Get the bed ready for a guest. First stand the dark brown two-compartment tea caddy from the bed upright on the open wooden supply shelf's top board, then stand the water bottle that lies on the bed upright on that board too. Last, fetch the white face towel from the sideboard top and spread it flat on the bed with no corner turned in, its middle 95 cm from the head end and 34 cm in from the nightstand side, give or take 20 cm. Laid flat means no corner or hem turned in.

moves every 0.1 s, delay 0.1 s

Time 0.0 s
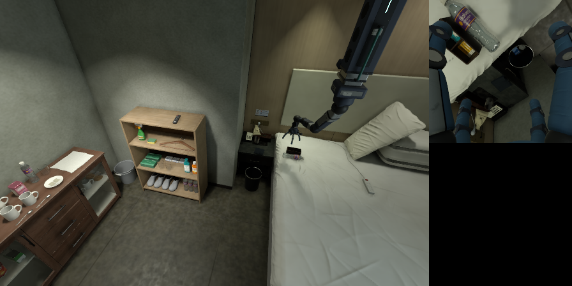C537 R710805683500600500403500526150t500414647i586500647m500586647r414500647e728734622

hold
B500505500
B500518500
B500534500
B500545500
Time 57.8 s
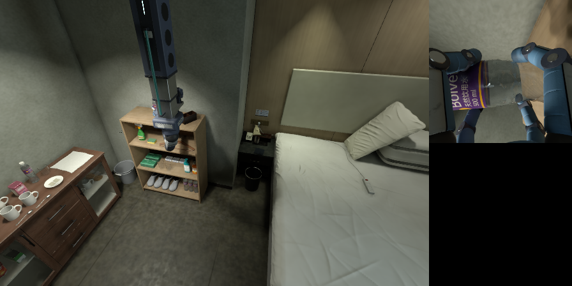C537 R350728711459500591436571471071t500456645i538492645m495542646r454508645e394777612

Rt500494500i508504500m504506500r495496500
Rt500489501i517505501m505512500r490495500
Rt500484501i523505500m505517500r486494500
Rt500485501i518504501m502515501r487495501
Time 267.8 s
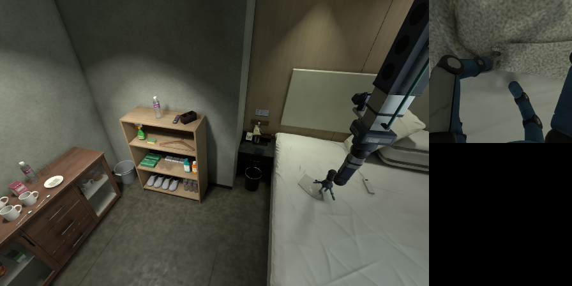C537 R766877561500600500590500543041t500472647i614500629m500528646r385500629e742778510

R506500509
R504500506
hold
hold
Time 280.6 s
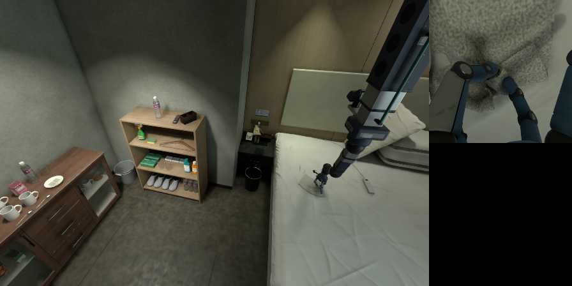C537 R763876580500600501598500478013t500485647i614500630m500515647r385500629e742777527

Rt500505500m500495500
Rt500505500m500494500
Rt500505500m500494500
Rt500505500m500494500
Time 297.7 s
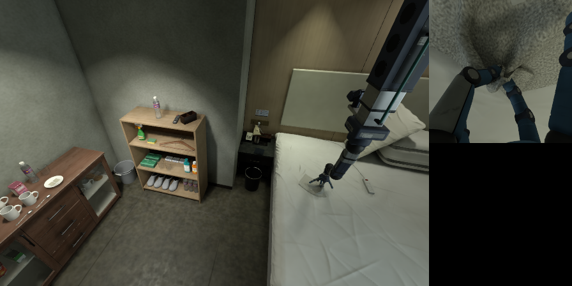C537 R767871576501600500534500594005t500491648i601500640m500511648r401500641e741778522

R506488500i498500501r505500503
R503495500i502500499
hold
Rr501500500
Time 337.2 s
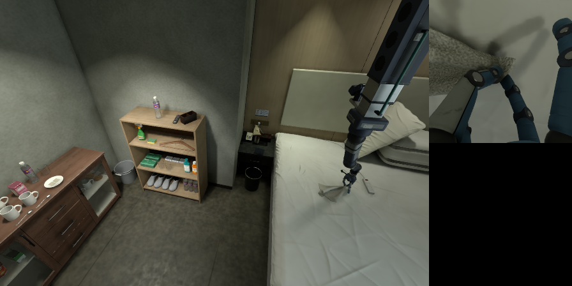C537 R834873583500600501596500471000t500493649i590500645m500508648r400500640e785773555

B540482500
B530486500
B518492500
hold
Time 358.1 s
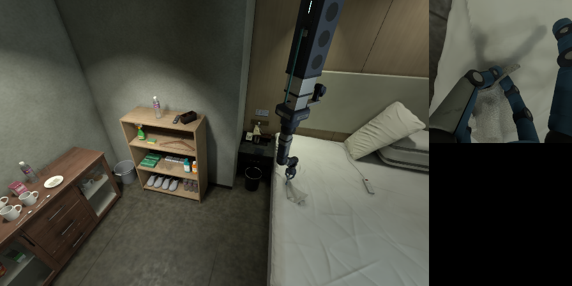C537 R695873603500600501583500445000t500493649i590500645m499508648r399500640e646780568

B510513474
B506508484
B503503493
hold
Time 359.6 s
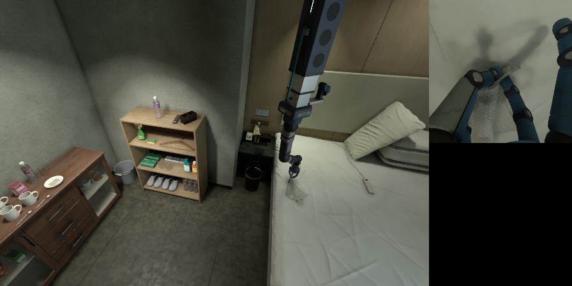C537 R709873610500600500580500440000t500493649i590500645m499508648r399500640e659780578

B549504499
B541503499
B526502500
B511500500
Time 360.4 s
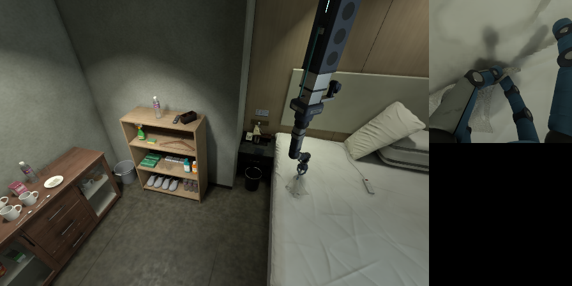C537 R734873618500600500580500440000t500493649i590500645m499508648r399500640e684780586

B552483500
B549484500
B540487500
B527492500
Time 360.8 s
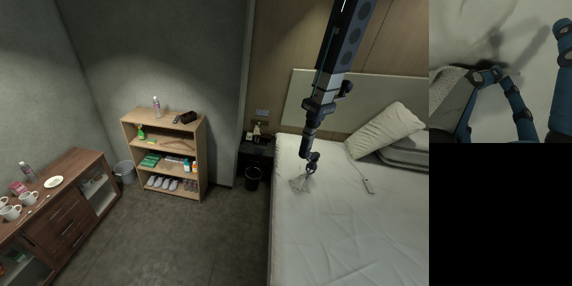C537 R757873619500600500580500440000t500493649i590500645m499508648r399500640e706780588

B512497500
hold
hold
hold
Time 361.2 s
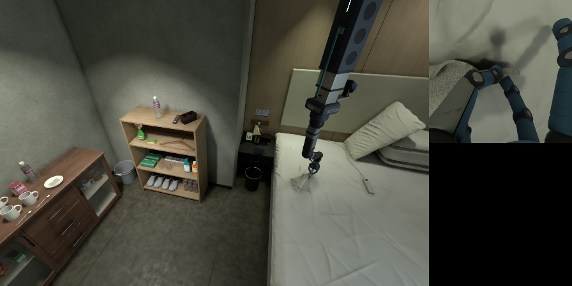C537 R760873620500600500580500440000t500493649i590500645m499508648r399500640e709780588

hold
hold
hold
R506501500500506500500
R511502501500512500500
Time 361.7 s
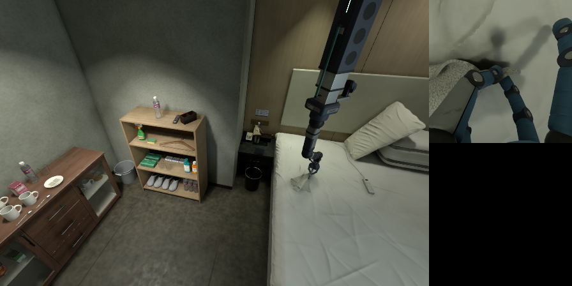C537 R760874620500600500578500437000t500493649i590500645m499508648r399500640e710780589

R516501501500516500500
R518501501500518500500
R519501500500519500500
R519501500500519500500
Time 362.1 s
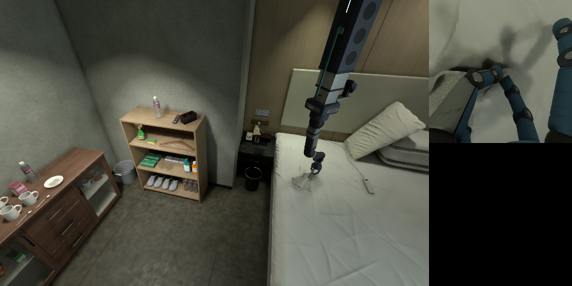C537 R768874620500600500559500419000t500493649i590500645m499508648r399500640e717778592

R518501499500519500500
R518500499500519500500
R518499498500519500500
R518498498500519500500
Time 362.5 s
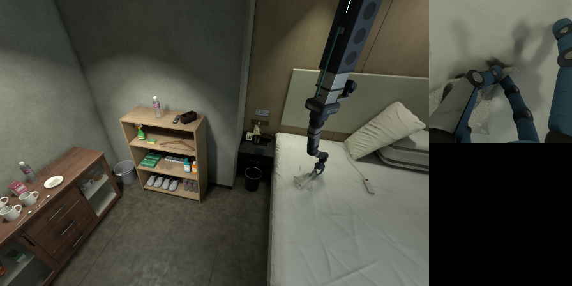C537 R776874619500600501533501406000t500493649i590500645m499508648r399500640e725776595

R518498497500519500500
R518498497500518500500
R516498496500516500500
R512498497500513500500
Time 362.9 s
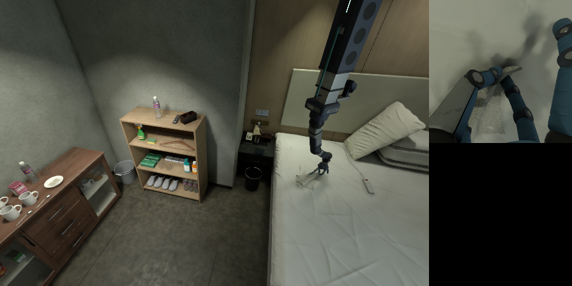C537 R784874618500600501506501400000t500493649i590500645m500508648r399500640e732774596

R506499498499508499500
hold
R500500501500500500500
R501500500
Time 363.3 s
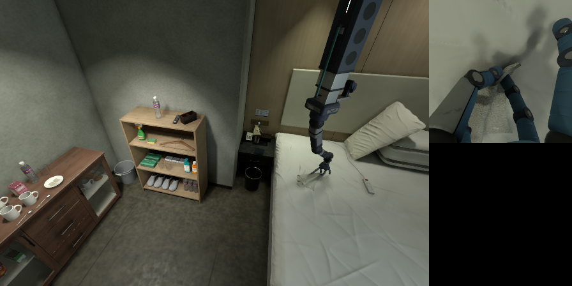C537 R785873618500600500499500400000t500493649i590500645m500508648r399500640e734773597

hold
hold
hold
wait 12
B508496500
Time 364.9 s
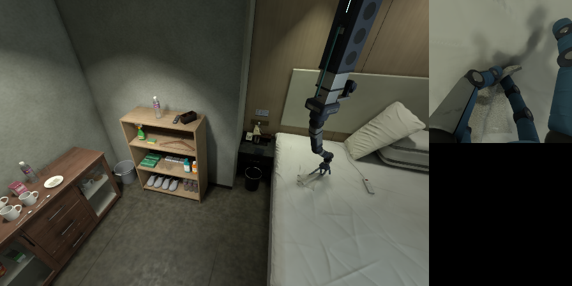C537 R785873617500600500499500400000t500493649i590500645m500508648r399500640e734773597

B522489500
B532484500
B532484500
B522489500
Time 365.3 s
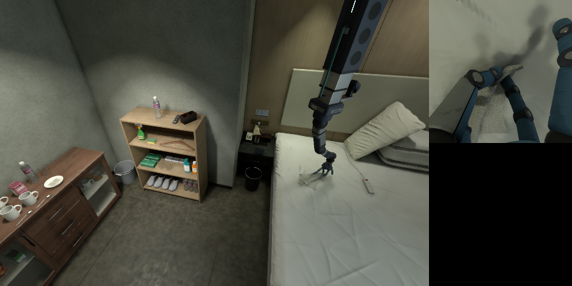C537 R797873617500600500499500400000t500493649i590500645m500508648r399500640e746773595

hold
hold
hold
hold
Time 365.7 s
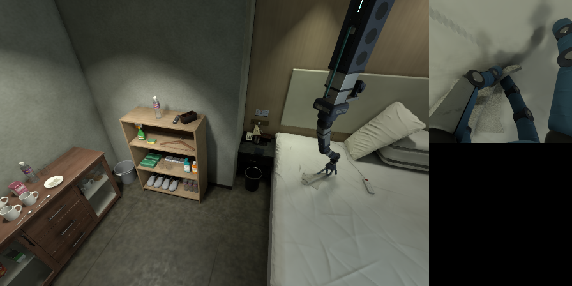C537 R800873616500600500499500400000t500493649i590500645m500508648r399500640e749773595

hold
hold
hold
R502503501
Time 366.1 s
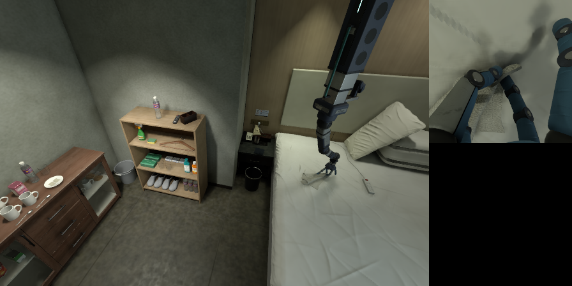C537 R800873616500600500499500400000t500493649i590500645m500508648r399500640e749773595

R503506501
R503504501
hold
hold
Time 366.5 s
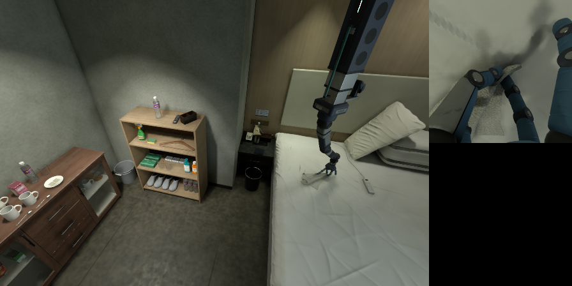C537 R801875616500600500499500400000t500493649i590500645m500508648r399500640e752772596

hold
hold
hold
Rt500526481i504500498m500466473r498500498
Rt500504493i513500493m500489489r496500497
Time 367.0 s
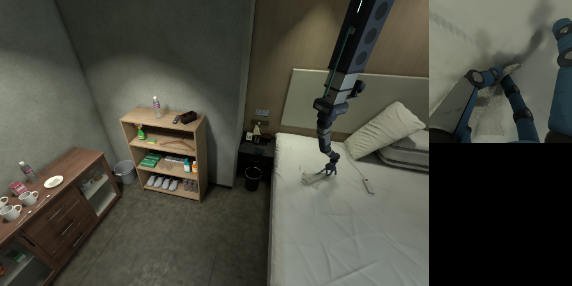C537 R801875616500600500499500400000t500493649i590500645m500508648r399500640e752772596

Rt500484498i522500486m500513498r489500492
Rt500482499i519500487m500520499r488500491
Rt500478500i514500490m500523501
Rt500489500i506500495m500514502r496500497
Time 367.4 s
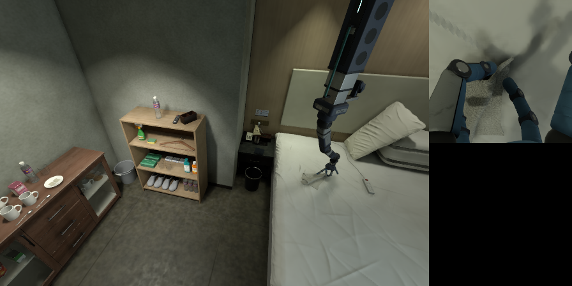C537 R801875616500600500499500400033t500475647i612500631m500524646r391500634e752772596

Rt500496500i503500498m500505501r496500496
Rt500501500r496500496
Ri502500498m500499500
Ri501500499
R500494500i501500499
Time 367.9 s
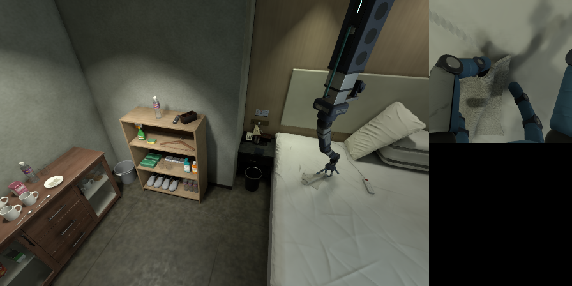C537 R801875616500600500499500400042t500471646i614500630m500529647r390500633e752772596

R501485500i502500498
R496476501
R490469501
R477472503500501500500
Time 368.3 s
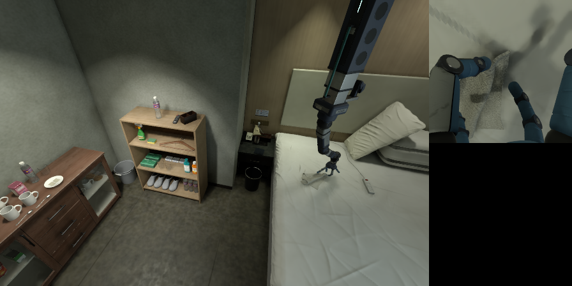C537 R800867617500600500499500400041t500472646i613500630m500529647r390500633e742776593

R466482505500502500500
R459489505500503501500
R459490504
R459488502500502500500
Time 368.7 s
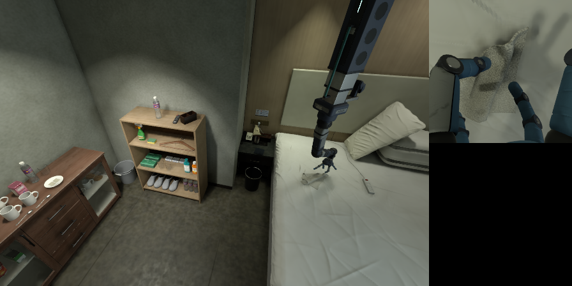C537 R786859618500600500496500400041t500472646i613500631m500529647r390500633e726779587

R458487499500503500500
R460486496
R462484494500502501500
R468485493500502501500
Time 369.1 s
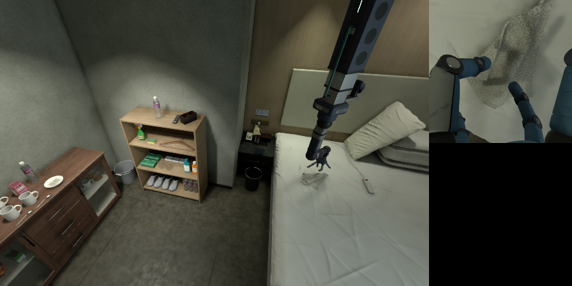C537 R768852618501600501493501400041t500472646i613500631m500529647r390500633e712780578

R475488494500502501500
R486493496
R494497499
hold
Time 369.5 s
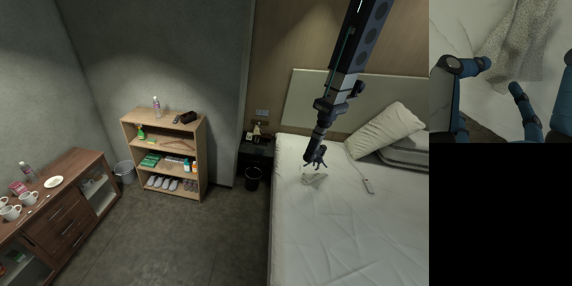C537 R759848615500600500491500400041t500472646i613500631m500529647r390500633e707779574

hold
R495500507
R491499513
R489498515
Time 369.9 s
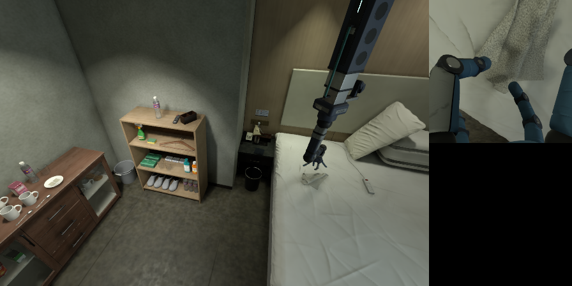C537 R757848618500600500491500400041t500472646i613500631m500529647r390500633e708779573

R489498514
R492498509
hold
R500499500
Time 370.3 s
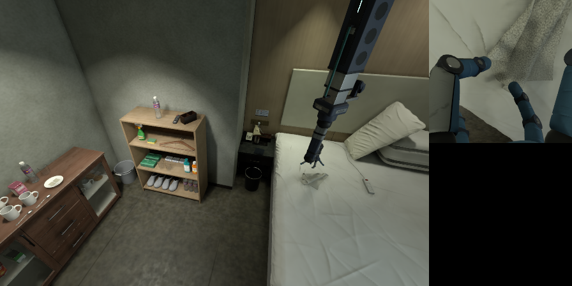C537 R753847623500600500491500400041t500472646i613500631m500529647r390500633e709779573

hold
R501500500500498500500
R502501500500486500500
R503502500500473500500
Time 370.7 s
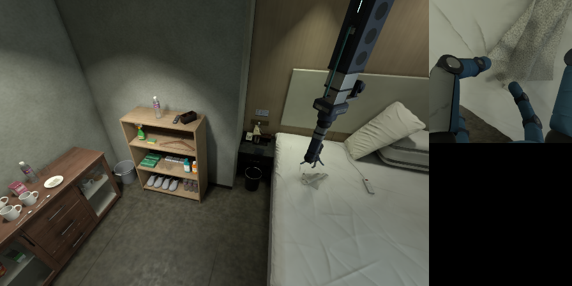C537 R754847622500600500495500400041t500472646i613500631m500529647r390500633e709779573

R505502499500462500500
R506502499500454500500
R506503499500451500500
R506503499500450500500
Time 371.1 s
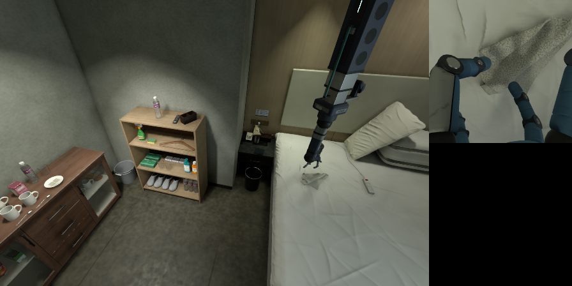C537 R756848622500600500553500415041t500472646i613500631m500529647r390500633e710779575

R506503499500449500500
R507503499501449500500
R506502499501450500500
R506502498500450500500
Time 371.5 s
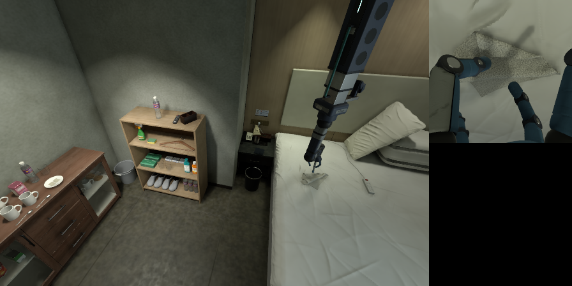C537 R759850622501600500597499476041t500472646i613500631m500529647r390500633e710779576

R506503498500450500500e504500501
R507503498500450500500e504500500
R505502498500449500500e503501502
R507501499500449500500
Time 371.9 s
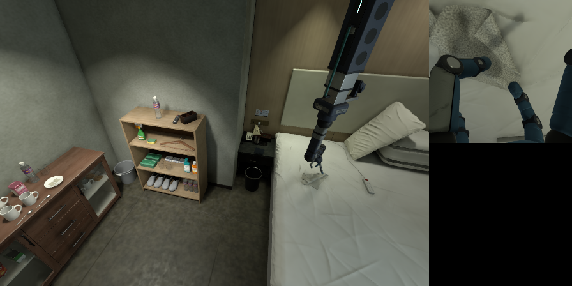C537 R761851621500600500586499551041t500472646i613500631m500529647r390500633e711780577

R506502499500449500500
R506502498500450500500
R506502497500451500500e503500502
R506502498500452500500e502500500
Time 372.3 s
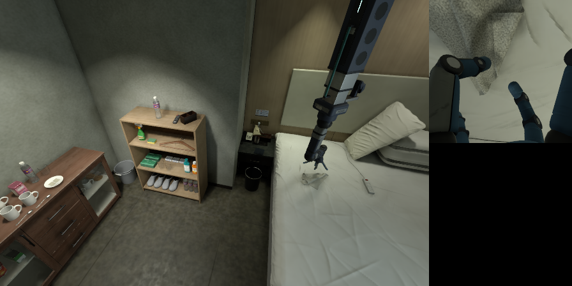C537 R764852620500600501526499596041t500472646i613500631m500529647r390500633e712780579

R505501499500458500500e502500500
R505500499500467500500e502500500
R503500499500481500500e501500500
hold
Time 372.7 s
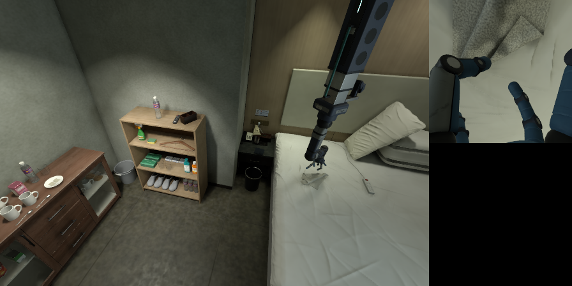C537 R766853619500600501470499595041t500472646i613500631m500529647r390500633e713780580

hold
hold
R499499500500500500500
R504499498
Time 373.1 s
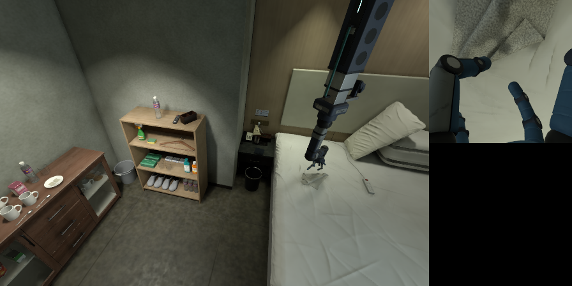C537 R766853619500600501468499595041t500472646i613500631m500529647r390500633e713780580

R512500495
R518501492
R518500491
R513499493
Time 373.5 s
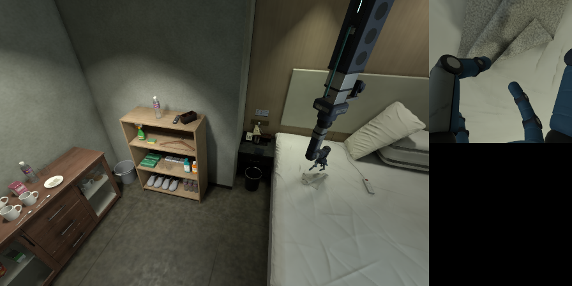C537 R773853616500600501468499595041t500472646i613500631m500529647r390500633e716780582

R506499496
hold
hold
hold
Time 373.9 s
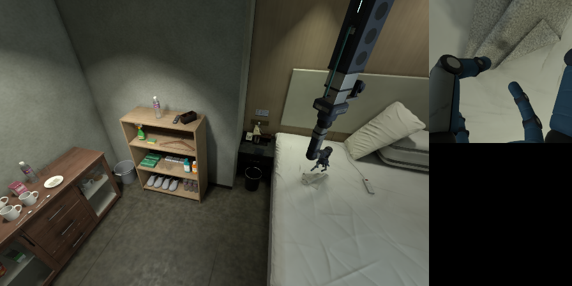C537 R774853615500600501468499595041t500472646i613500631m500529647r390500633e717780582

hold
R498507504500501500500t500498500m500502500
R497515510500502500500t500495500m500505500
R495521514500502500500t500491500m500509500
R494525517500503500500
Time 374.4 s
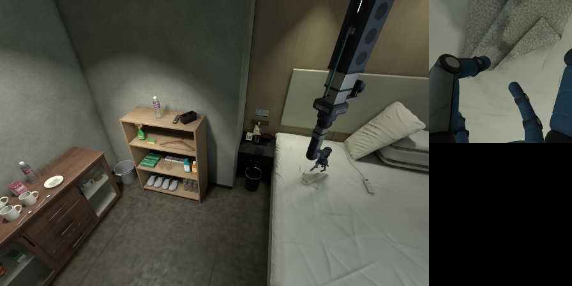C537 R773858618500600501470499595047t500468646i613500631m500531647r390500633e719780583

R491528516500504500500
R492528515501503500500
R493525509501502500500
R497520505
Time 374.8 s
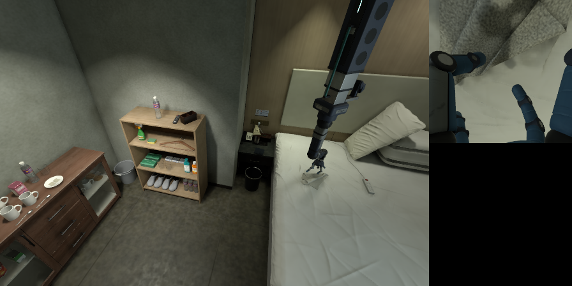C537 R770870625499600501474499597059t500462646i613500631m500538647r390500633e723780587

R498516501
R500512500
R500506500
hold
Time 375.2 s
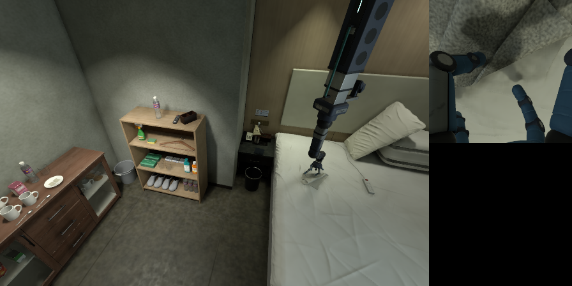C537 R769876625500600501475499597060t500462646i613500631m500538647r390500633e725779588

hold
hold
R500501500
hold
hold
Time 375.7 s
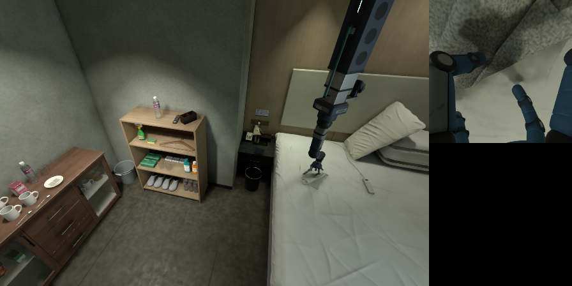C537 R769877625500600501475499597060t500462646i613500631m500538647r390500633e725779589

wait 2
Rt500503500i501500499m500496500
Rt500505500m500495500
Rm500495500
Rt500505500i502500498m500495500
Rt500505500m500495500
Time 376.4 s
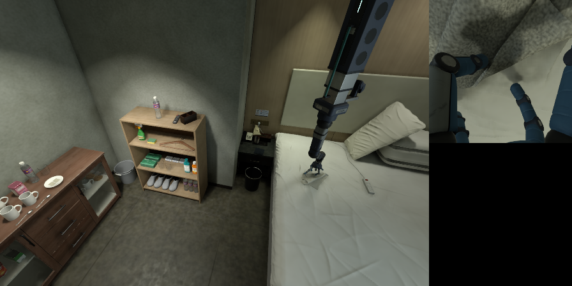C537 R769877625500600501475499597049t500468646i612500631m500533647r390500633e725779589

Rt500505500m500495500
Rt500505500m500495500
Rt500505500m500495500
Rt500505500m500495500
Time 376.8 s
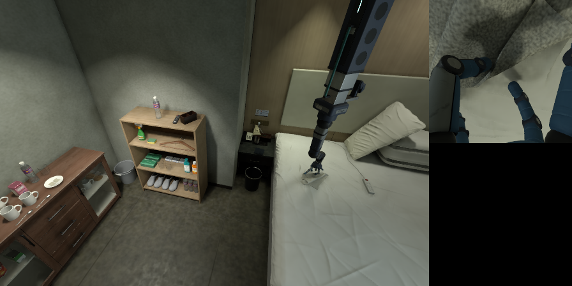C537 R769877625500600501475499597037t500474646i612500632m500527647r390500633e725779589

Rt500505500m500495500
Rt500505500m500495500
Rt500505500m500494500
Rt500505500m500494500
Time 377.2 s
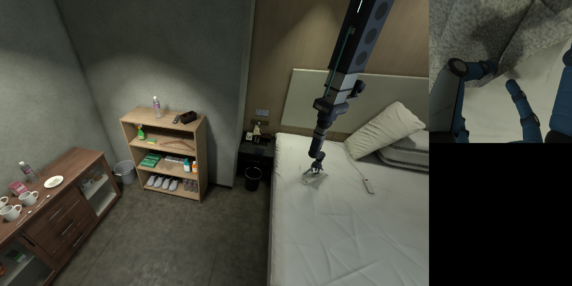C537 R769877625500600501475499597025t500480646i612500632m500521647r390500633e725779589

Rt500505500m500494500
Rt500505500m500494499
Rt500505500m500494499
Rt500505500m500494500
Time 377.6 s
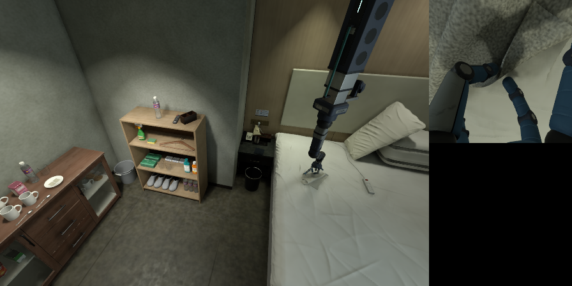C537 R769877625500600501475499597012t500487647i612500632m500514646r390500633e725779589

Rt500505500
Rt500505500m500495500
Rt500505500m500494500
R500501500t500505500m500494500
